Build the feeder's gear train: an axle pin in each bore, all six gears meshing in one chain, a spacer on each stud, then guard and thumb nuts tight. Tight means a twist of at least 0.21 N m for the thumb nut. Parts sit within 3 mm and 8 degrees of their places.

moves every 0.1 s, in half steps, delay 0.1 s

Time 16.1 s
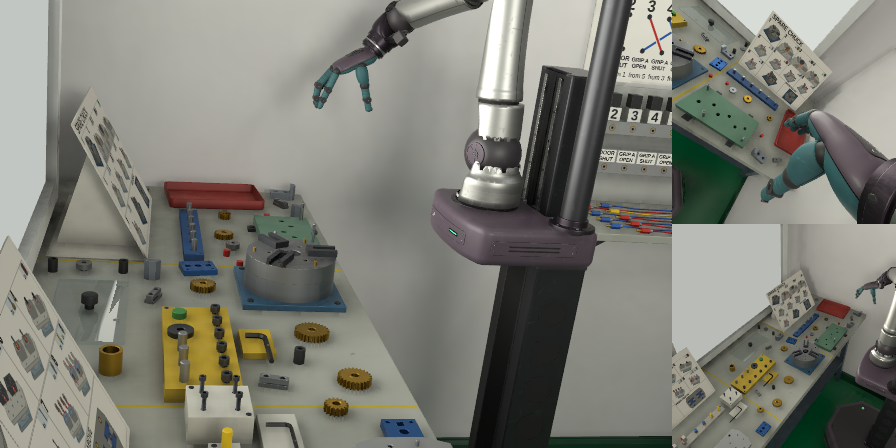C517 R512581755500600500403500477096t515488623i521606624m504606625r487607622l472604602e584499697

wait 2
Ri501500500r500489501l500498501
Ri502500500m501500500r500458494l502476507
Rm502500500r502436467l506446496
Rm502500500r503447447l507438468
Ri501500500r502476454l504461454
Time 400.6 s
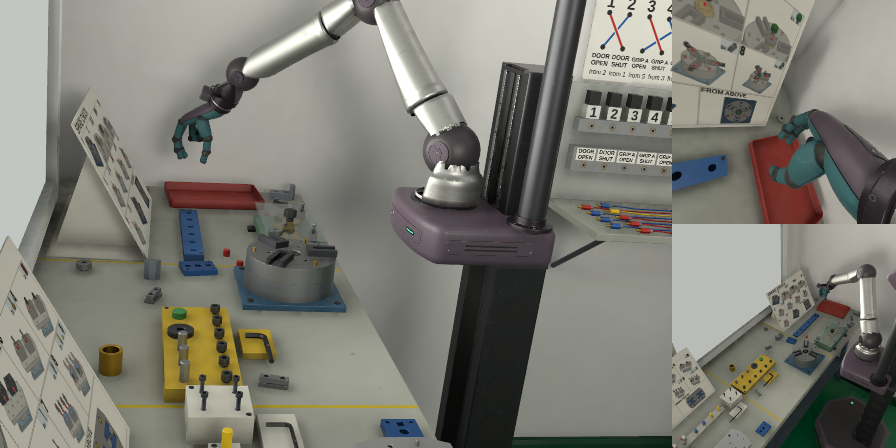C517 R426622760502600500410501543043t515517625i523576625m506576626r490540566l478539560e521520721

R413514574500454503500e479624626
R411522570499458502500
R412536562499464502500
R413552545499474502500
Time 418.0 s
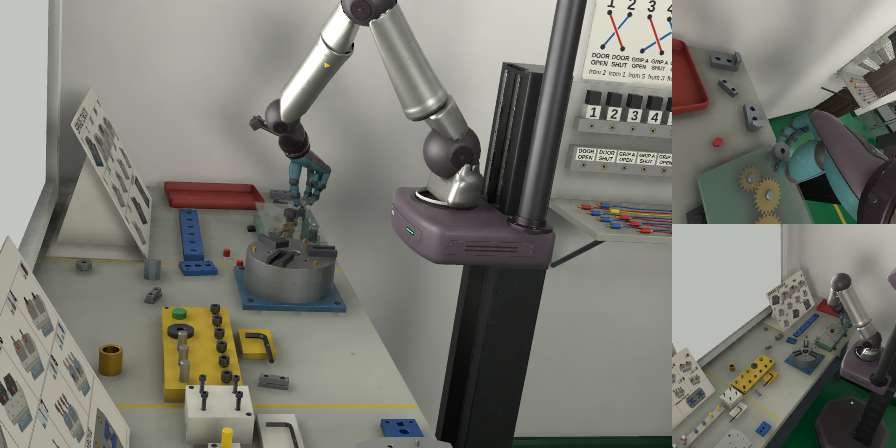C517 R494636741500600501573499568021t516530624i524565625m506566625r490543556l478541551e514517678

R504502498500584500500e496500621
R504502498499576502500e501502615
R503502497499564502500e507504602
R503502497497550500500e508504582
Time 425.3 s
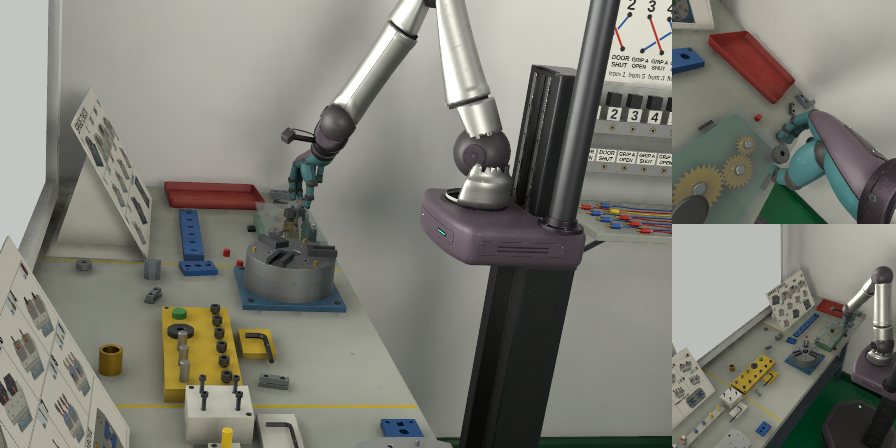C517 R494636741501600501453499588044t515517624i524577625m506576626r490540566l479539560e550507707

R506500499498416499500e565504588
R504500501500416500500e574512602
R503498503499414502500
R502496504497410503500
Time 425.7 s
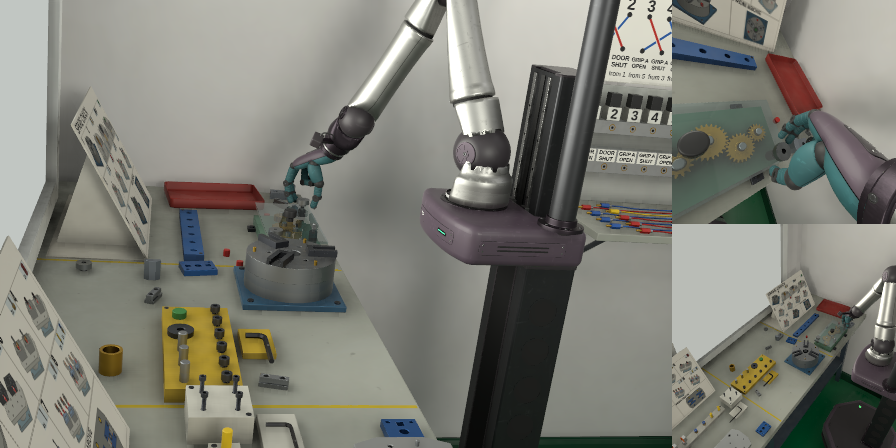C517 R494636741502600501417501555044t515517624i524577625m506576626r490540566l479539560e559507719

R499496507497406503500
R499494507497400503500
R498494509499392504500
R498494509499386504500e576598622
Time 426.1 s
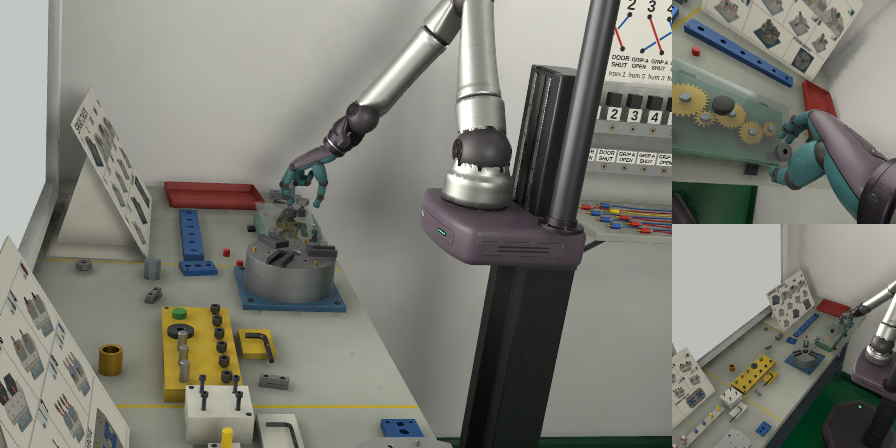C517 R495636740502600500400502498044t515517624i524577625m506576626r490540566l479539560e578517744

R500496510497382503500e547602609
R498496509499380502500e515602595
R498498506497378500500e487598582
R499500504497378500500
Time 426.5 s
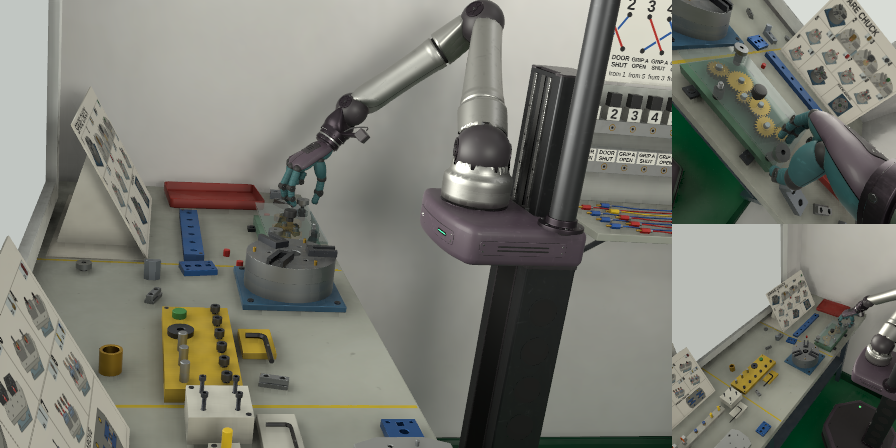C517 R495636741501600501423501437044t515517624i524577625m506576626r490540566l479539560e583532760

R500500503497378500500
R499500502497378500500
R499500502498378499500
R497500500498378499500
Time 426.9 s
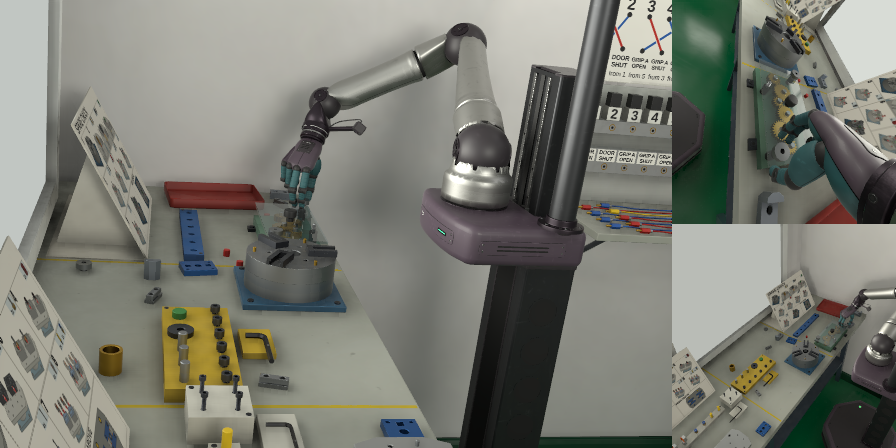C517 R495636742500600501472501404044t515517624i524577625m506576626r490540566l479539560e576542766

R497498497498378499500
R498498496498378499500
R498500496500378497500
R498500496500378497500e413522480
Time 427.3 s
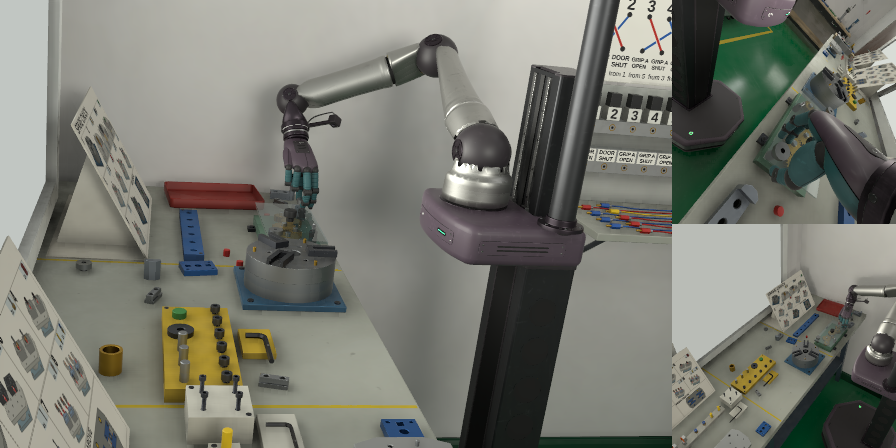C517 R494636742500600500539500408044t515517624i524577625m506576626r490540566l479539560e561550767

R498500496500378497500e424516476
R498498496500382500500e437508476
R500498497500388500500e451500475
R501498496501400498500e462494477
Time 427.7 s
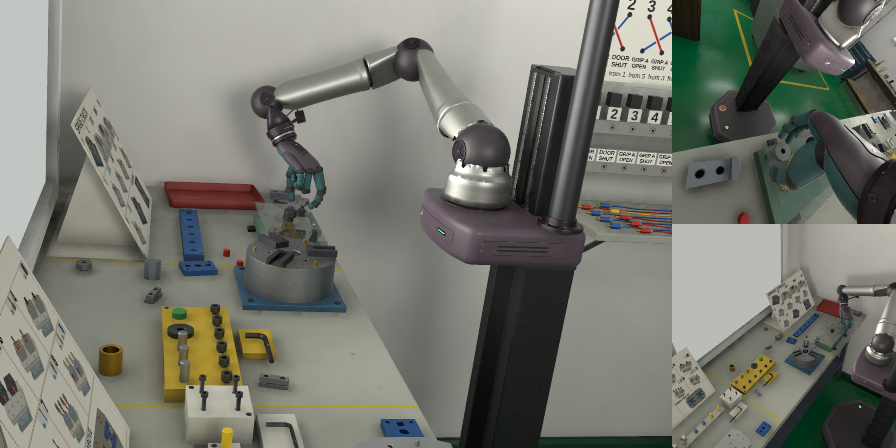C517 R494636742500600500592500460044t515517624i524577625m506576626r490540566l479539560e546552763

R501498496501414498500e473492480
R501498496501430498500
R501498498500448500500
R503498497500464500500
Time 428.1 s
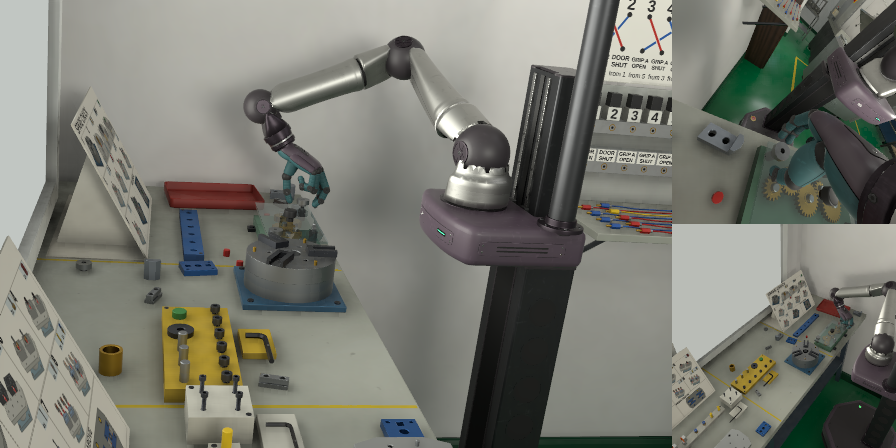C517 R494636741501600500600499503044t515517624i524577625m506576626r490540566l479539560e543551761

hold
hold
Ri500499500
hold
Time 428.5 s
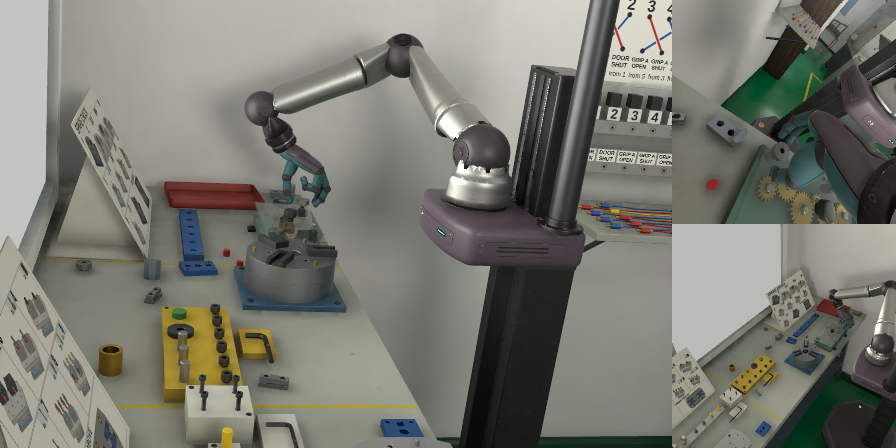C517 R494636741501600500598499519044t515517624i524576625m506576626r490540566l479539560e543550760

R503500500
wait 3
Rt500505500i500495500m500495500
hold
Rt500501500i500499500m500499499
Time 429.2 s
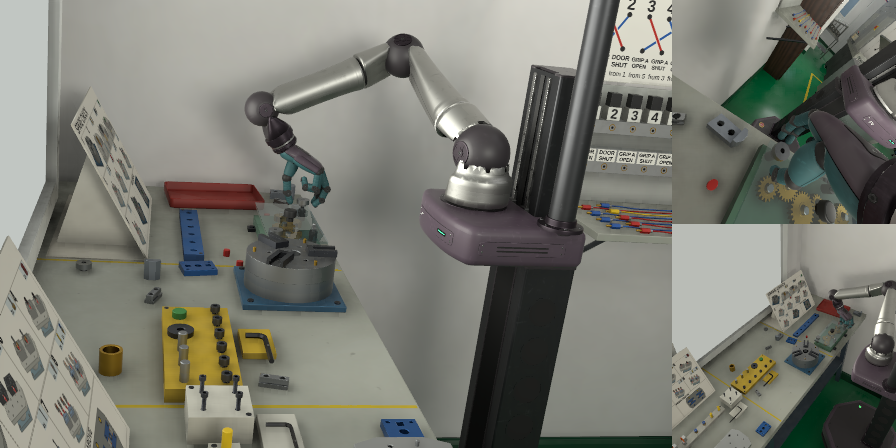C517 R494636741501600500598499519037t515520624i524572625m506573626r490540566l479539560e543550760

Rt501506500i500498500m500497499r500500499l500500499
Rt500503500i500495500m500495500r499500500
Ri500495500m500496500
Rt500503500i500495500m500496500r500500501
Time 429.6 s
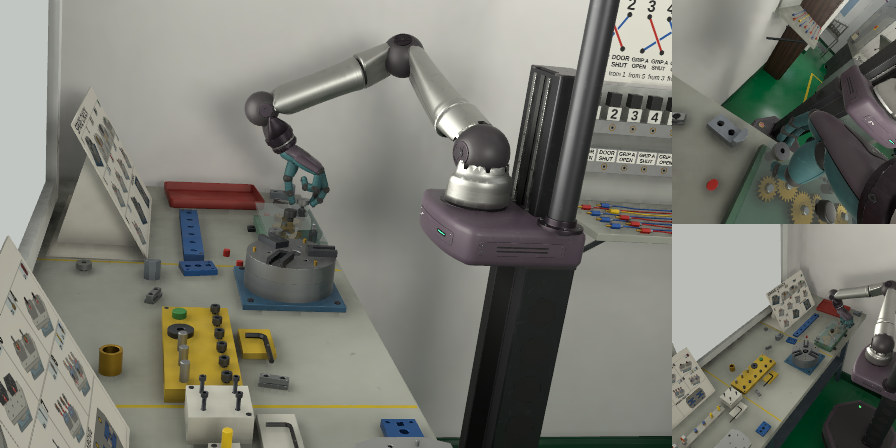C517 R494636741501600500598499519030t515524624i524569625m506570625r490540566l479539559e543550760

Rt500504500i500495500m500495500
Ri500495500
Rt500504500i500500499m500501500
Rt501500500i500498500m500499500
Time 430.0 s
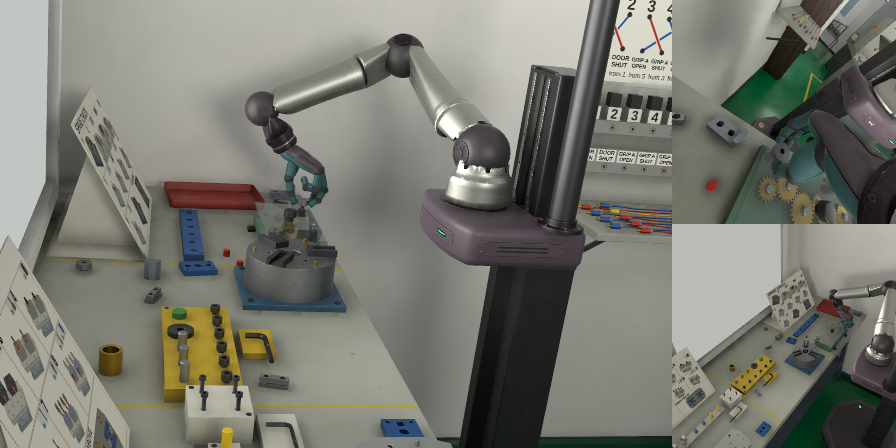C517 R494636741501600500598499518025t515527624i524566625m506567625r490540566l478539559e543550760

Rt501508498i499494498m500495498r500500499
Rt501514496i499490498m500491497r500500497l501500497
Rt501519495i498488497m500489496
Rt501518495i498489497r500500497
Ri498489497r500500497l501500498
R501500498500502500500t501518494r500500497l500500498
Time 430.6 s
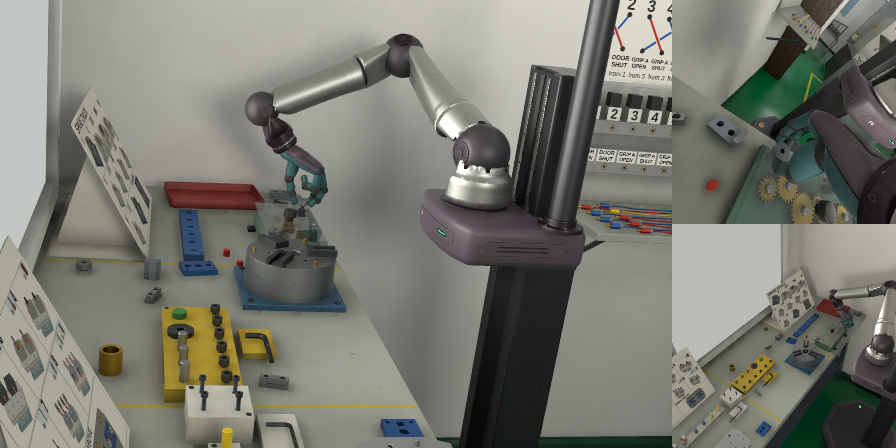C517 R494636741501600500598499519021t515529624i524565626m506565625r490540563l479539556e543550760

R501500498500510500500r500500497l500500498
R501498498500522500500r500500497l500500498
R501498498500538500500
R501498498500552500500m500489496r500501497l500501498
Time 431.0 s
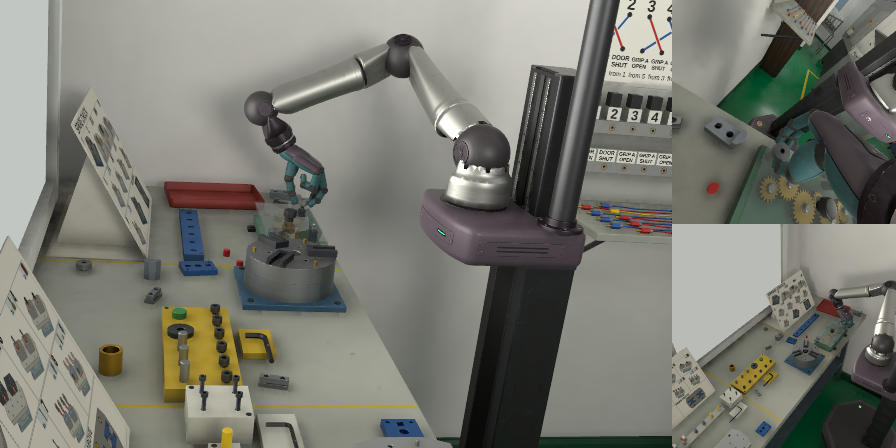C517 R494636741501600500599499512021t515529624i524564626m506566625r490540559l479539554e543550760

R501498498500568500500e516512516
R501498498502580501500e522514521
R500498500502590501500
R500498500500592500500t502518495m499489496r499501499l500501499
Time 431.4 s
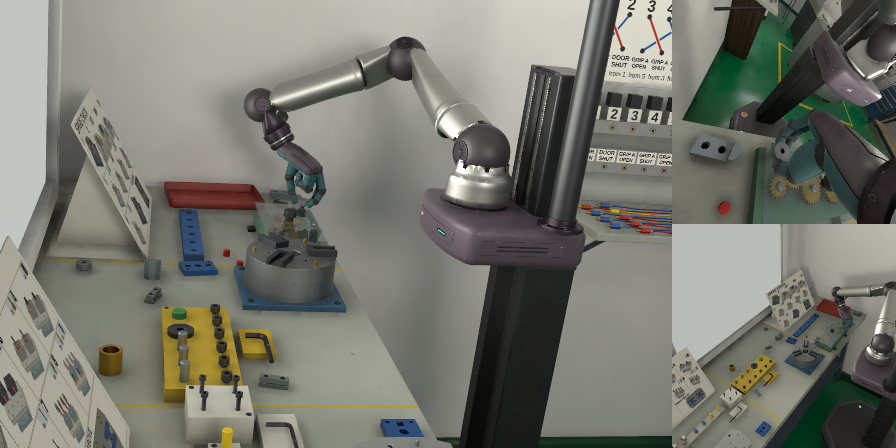C517 R494636741501600500597499474021t515529624i524564626m507566625r490541557l479540552e544552762

R500498500500594500500
R500498500500594500500
R500498500502594501500r500501499l500501499
R500500500500594503500e567490519
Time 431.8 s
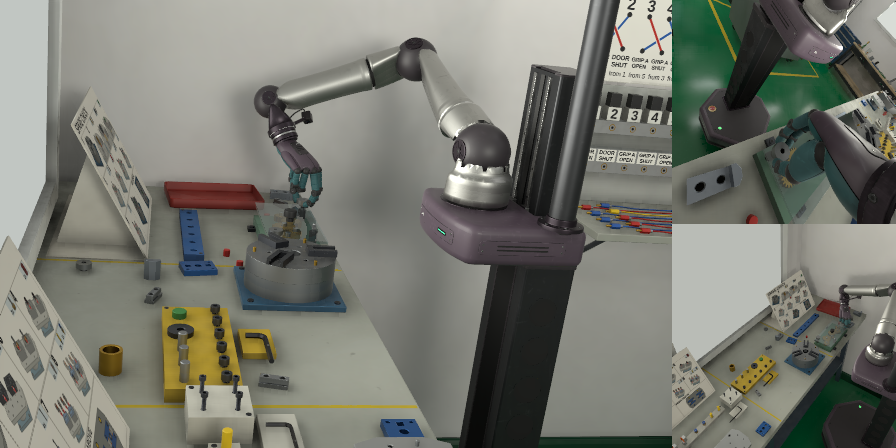C517 R494636742501600500566499425021t515529624i524565626m506565625r490542556l478541551e553552766

R500498500500594503500e571486517
R500498500499594502500e575482513
R500498500500594500500e576476506
R500500500500594500500
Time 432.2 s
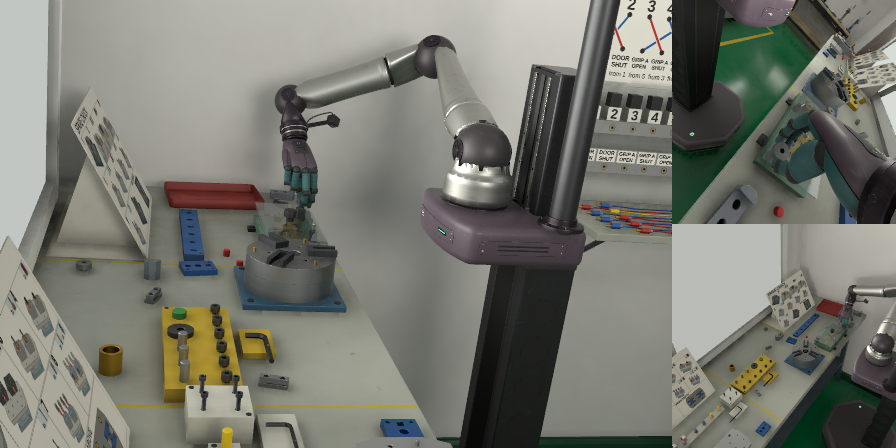C517 R494636742501600500525500403021t515529624i525565626m506565625r490542556l478542550e562550768

R500500500502592501500
R501500498502592501500
R503498500502594501500
R503498500500594503500
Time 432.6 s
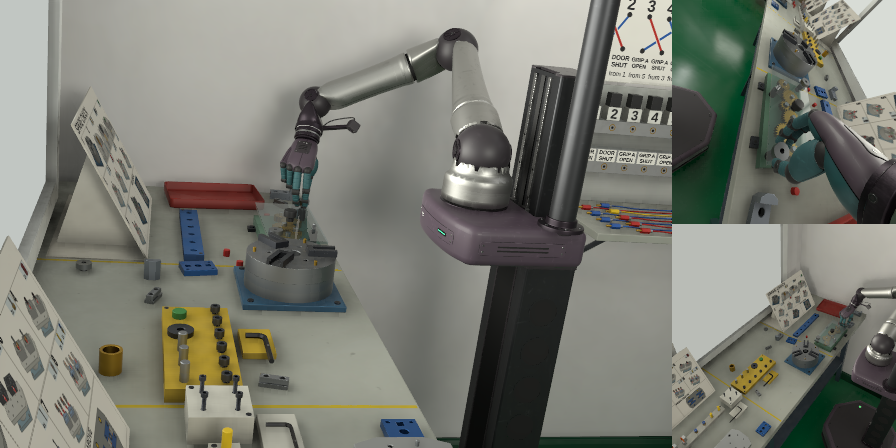C517 R494636742501600500468501405021t516529624i525564626m506564625r490542556l478542550e576542766

R503498500500594503500
R502498501502594501500
R502498501502594501500
R500498500502594501500
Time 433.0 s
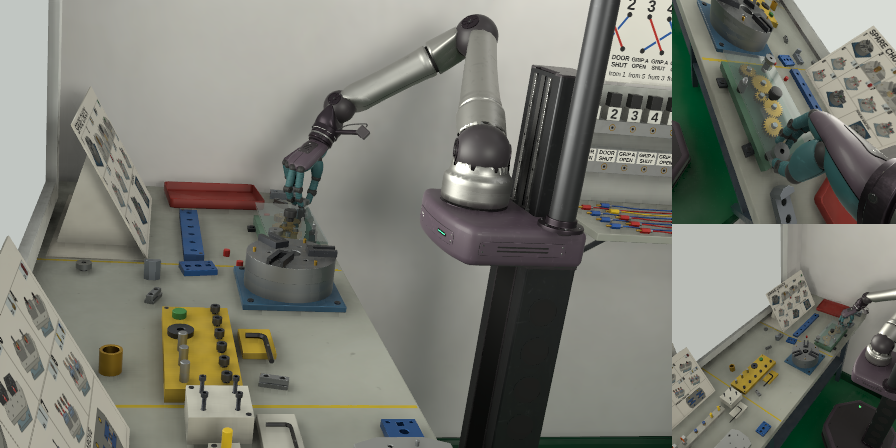C517 R494636742501600500424501435020t515529624i525564626m506564625r490542556l478542550e583532759

R503498500502594501500t502519494m500492497r500501500
R501498498502592501500
R501500498502592501500
R501500498502592501500
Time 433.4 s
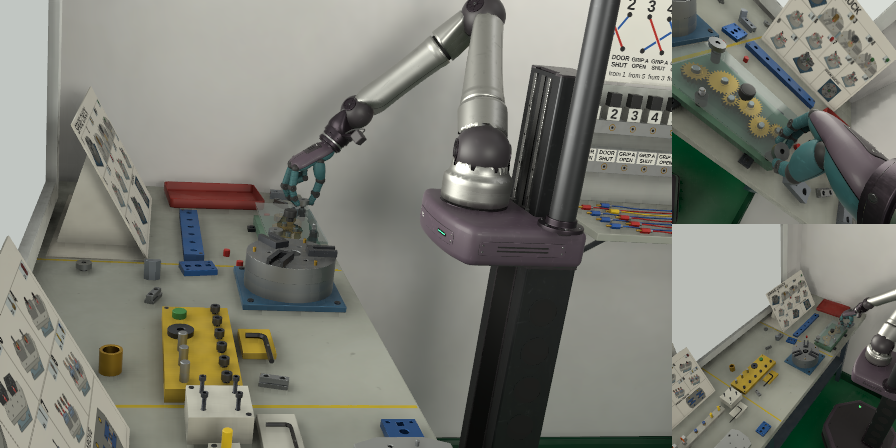C517 R494636741501600500402501481020t515529624i524564626m506564625r490543556l478542550e581520748

R501500498502594501500
R501500498503594500500
R501498498503592500500e403448373
R500498500503590500500e410462379
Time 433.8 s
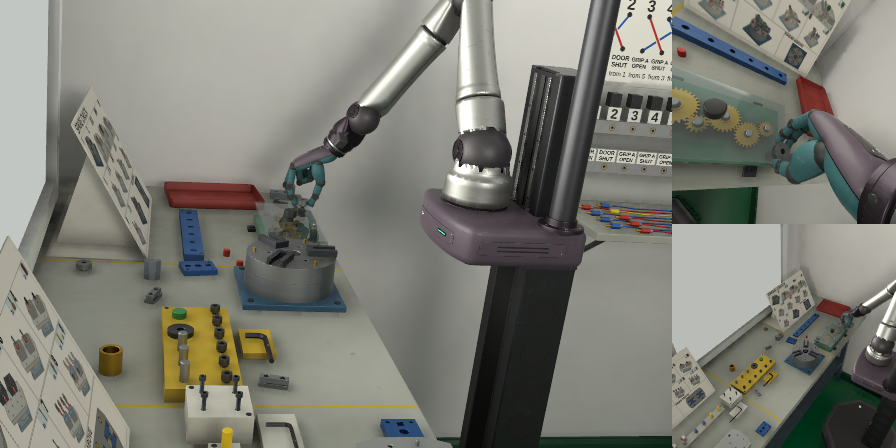C517 R494636741501600500404501527020t514529624i524564626m506564625r490543556l478542550e571511734

R502498501503592500500e419476391
R500498500503592500500
R500498500503594500500
R500498500501592498500t504519494
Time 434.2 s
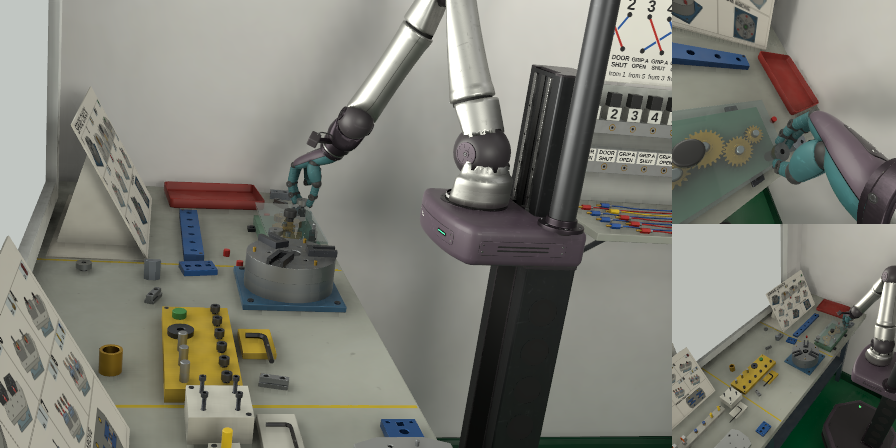C517 R494636741500600500434500575020t514528624i524563625m506564625r490543556l478542550e555506714

R501498498501594498500
R501498498500594497500
R500498497500594497500
R500500497498592499500
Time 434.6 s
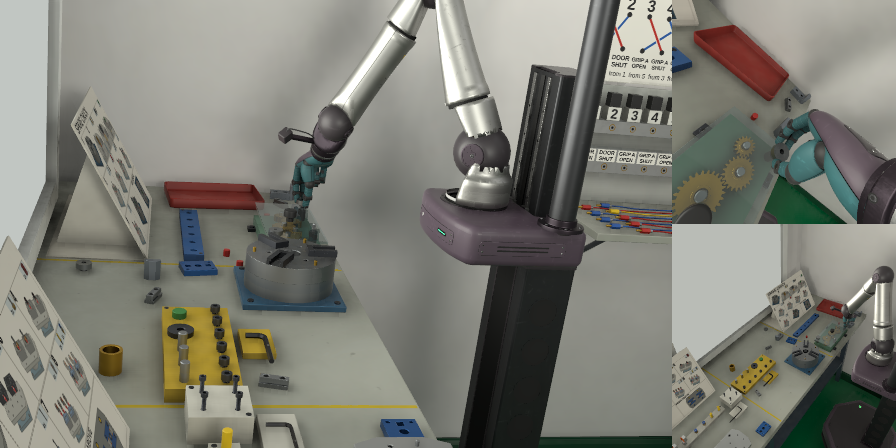C517 R494636741500600501475499597020t515528624i524563625m506564625r490543556l478542550e549508710

R500500497500592500500e452528517
R500500497500592500500e453532526
R500498497498592499500e453534529
R500498497498594499500e454536524
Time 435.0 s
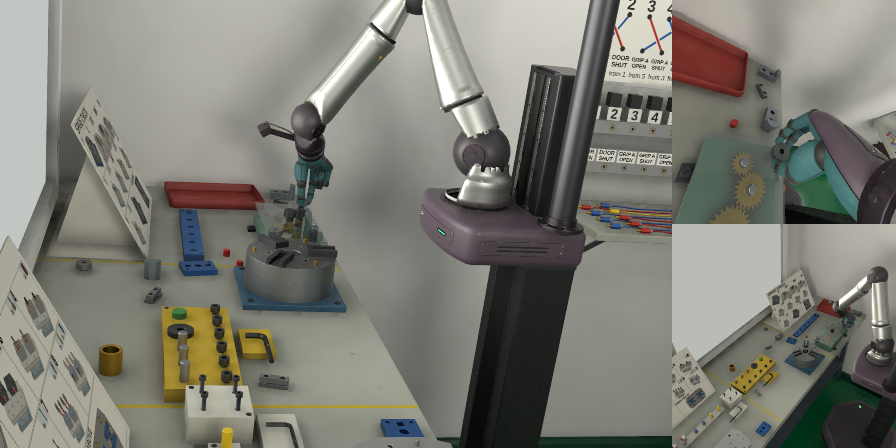C517 R494636741500600501526499597020t515528624i524563625m506564625r490543556l478542550e542512712

R498498499498594499500
R498498499500594500500
R498498499500592500500
R498498499500590500500
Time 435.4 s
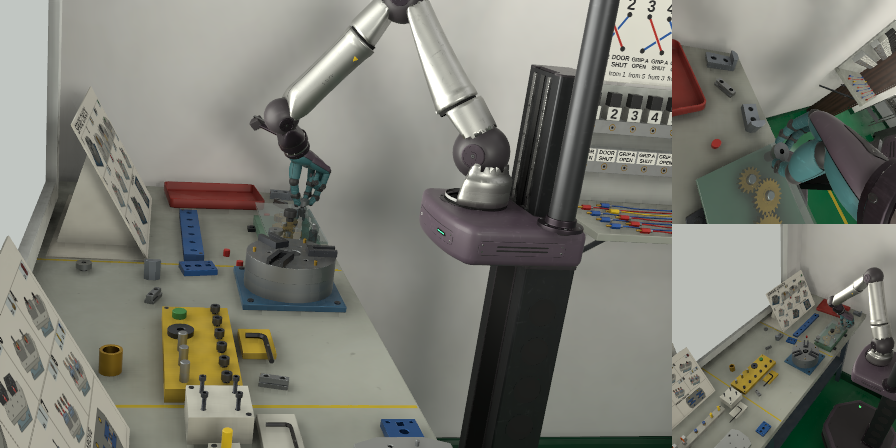C517 R494636741500600500571499570020t515528624i524563626m506564625r490543556l478542550e535517715

R498498499500582500500
R500498500500572500500
R500498500500558500500
R500498500500544500500e494516523
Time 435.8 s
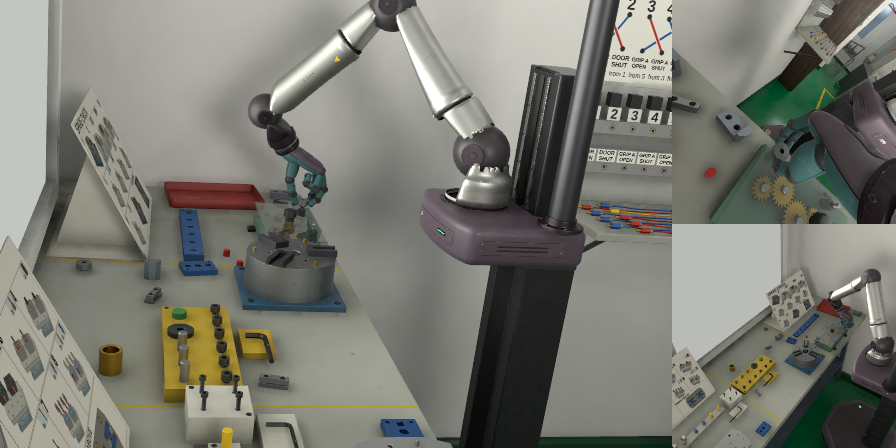C517 R494636741501600501595499532020t515529624i524564626m506564625r490543556l478542550e530522719

Re499510520
R500498500499512502500t503514496i498492498m500494498
Rt501505499i499497499m500498499
Rt500499500i500501500m500501500
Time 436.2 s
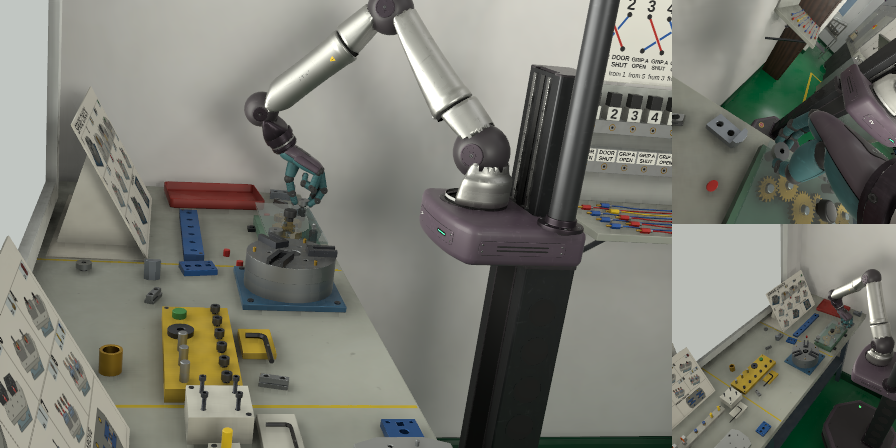C517 R494636741501600500599499517021t515529624i525564626m506565625r490543556l478542550e529524722

Rt500496500i500503500m500503500
R501498498500500500500t500495500i500504500m500504500
Rt500488500i500512499m500511499r500498503l500498504
Rt500491500i499512499m501512499r500497504l500499503
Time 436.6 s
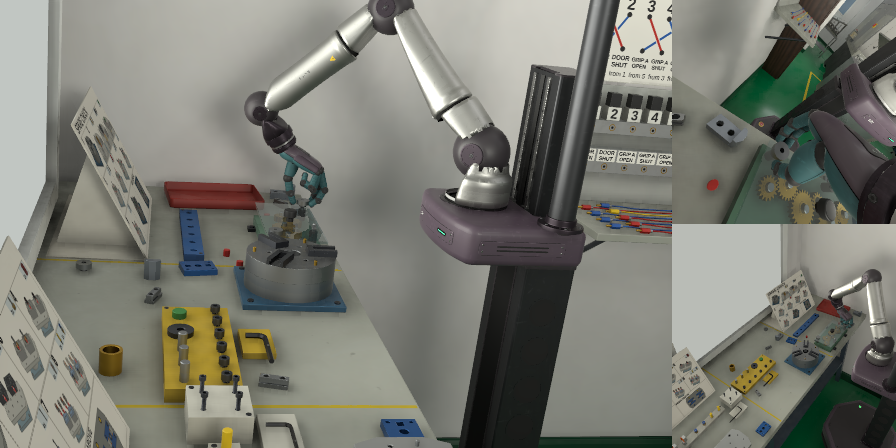C517 R494636741501600500599499517029t515525624i525569626m505569625r490543556l478542550e529524722

Rt500494500i499508499m501507500r500499505l501498506
Ri499501500m501501500r500499503l501499502
Rl501498503
Rr500500502l501499503
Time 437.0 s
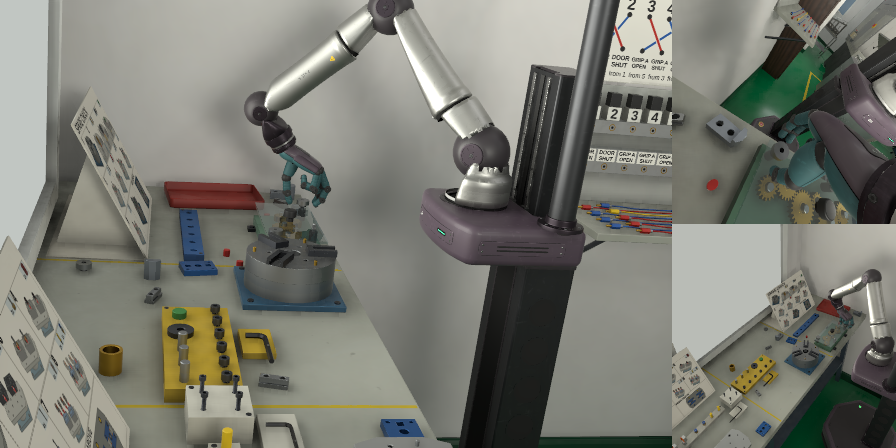C517 R494636741501600500599499517045t515517624i524577625m507577625r490541561l479539556e529524722

Ri500499500r500500502
Rr500500502
Rr500500502l500500501
Rr500500502l500500501
Rr500500502
hold
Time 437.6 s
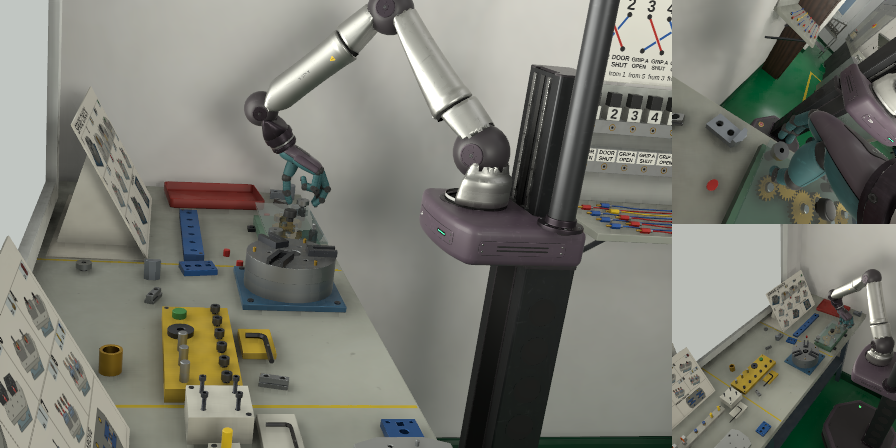C517 R494636741501600500599499517044t515517624i524576625m507577625r490541566l479539559e529524722

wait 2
R502500501500498500500
R502500501500490500500
R502498501500476500500
R503498500500460500500
R503498500500442500500
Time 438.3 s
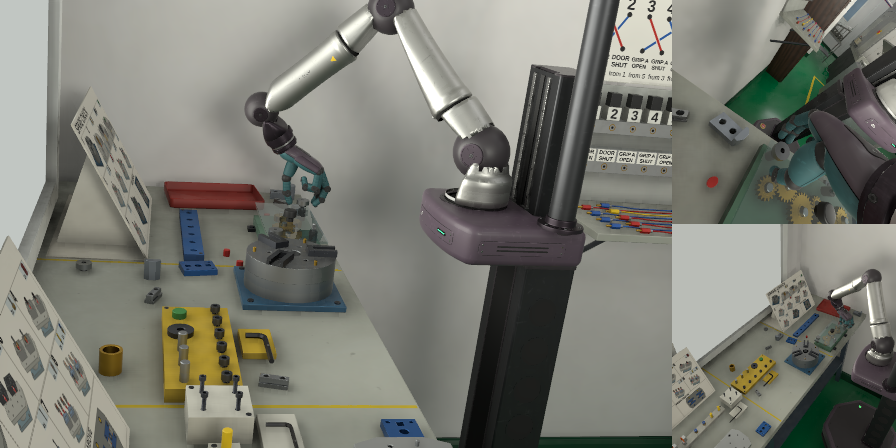C517 R494636741501600500596499527044t515517624i524576625m507577625r490541566l479539559e530523722

R504500498500424500500
R504498498500408500500
R504498498500394500500
R503498500500382500500
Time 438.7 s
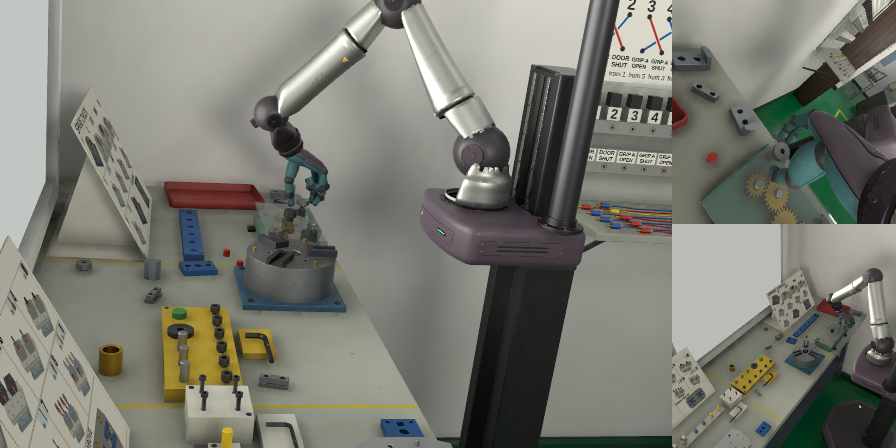C517 R494636741501600500578499562044t515517624i524576625m507577625r490541566l479539559e532520719

R501498498500376500500
R501498498500374500500
R503498500500374500500
R504498498500374500500
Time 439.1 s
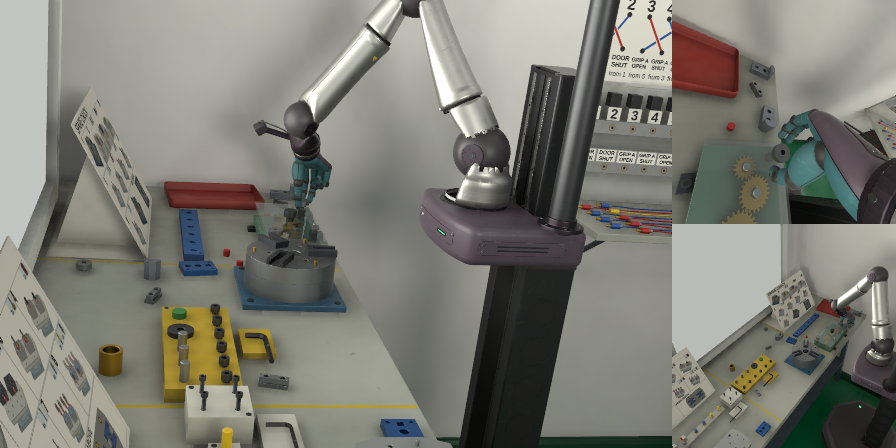C517 R494636742501600501512499599044t515517624i524576625m507577625r490541566l479539559e543512714

R504498498500374500500
R504498498499376502500
R505500497497384500500
R507500498498394499500
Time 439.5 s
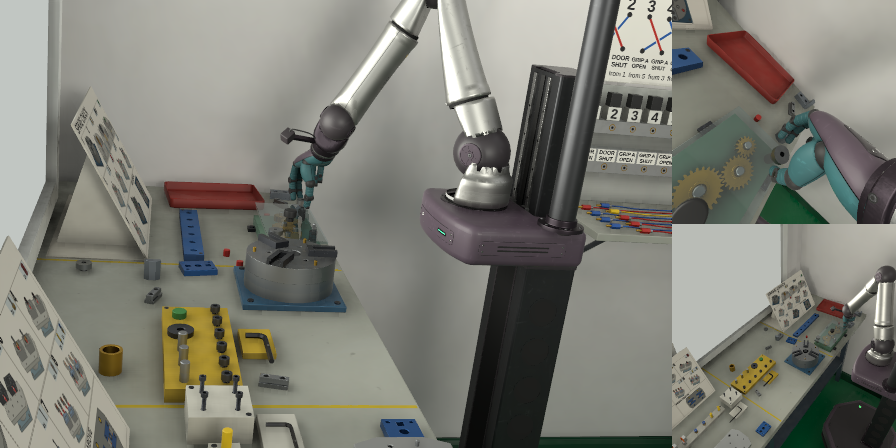C517 R493636742500600501453499588044t515517624i524576625m507577625r490541566l479539559e551508713

R508502499498402499500e561500561
R508502499498406499500e573512591
R506502502497408500500e586526615
R503498503497404500500e599542631
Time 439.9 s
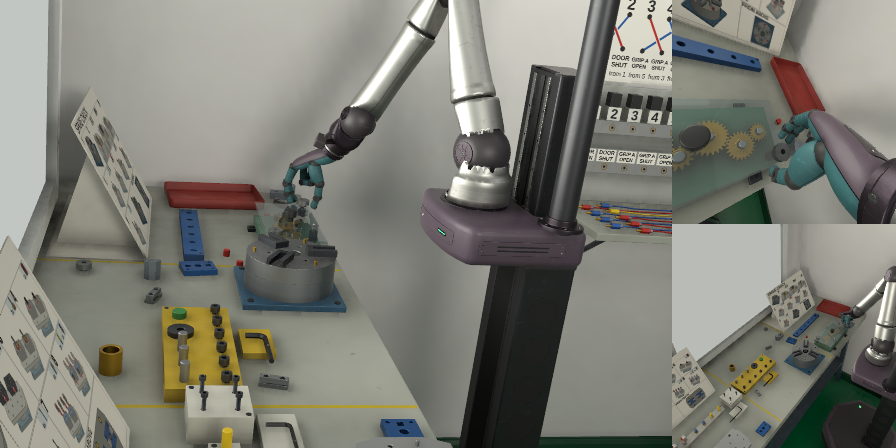C517 R495637741502600500410501543044t515517624i524576625m507577625r490541566l479539559e563508724

R501496506499394502500
R499494507497384503500
R498494509497378503500
R498494509497376503500
